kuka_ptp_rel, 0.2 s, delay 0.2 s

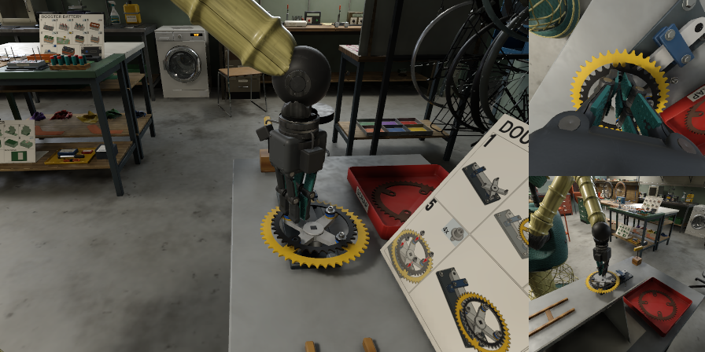R joints 146 -14 -48 121 44 -53 47, 538 -488 965, 0 0 -100, 89 -45 0, 8. Torso joints 507. Base. Camera 75 -714 1312, 74 47 -48, 53 -85 0

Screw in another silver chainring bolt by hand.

PTP_REL {A1 1.19, A2 0.23, A3 1.08, A4 0.63, A5 -1.21, A6 0.95, A7 20.98}
GRIP(5.9)
